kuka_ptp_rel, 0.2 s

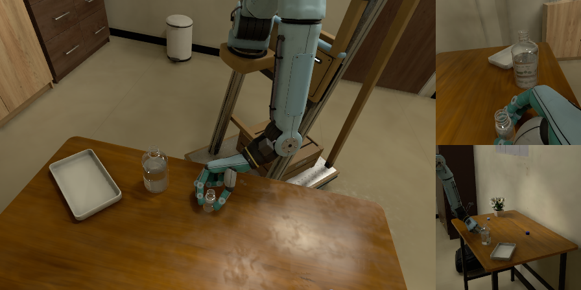R joints -58 47 6 118 83 -57 40, 656 359 27, 58 40 -71, 58 -82 1, 21, tips 16 26 124, 24 61 125, 7 64 126, -10 43 56, -22 42 51. Torso joints 525. Camera 880 635 576, -45 -55 -71, -83 55 10

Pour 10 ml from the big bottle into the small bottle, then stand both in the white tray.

GRIP(46.7)
SET_thumb({thumb_x -1.0, thumb_y -23.0, thumb_z 2.0})
SET_index({index_x 2.5, index_y 22.3, index_z 1.4})
SET_middle({middle_x 0.1, middle_y 21.6, middle_z 1.2})
SET_ring({ring_x 0.3, ring_y -1.3, ring_z 6.2})
SET_little({little_x -0.1, little_y -1.2, little_z 4.8})
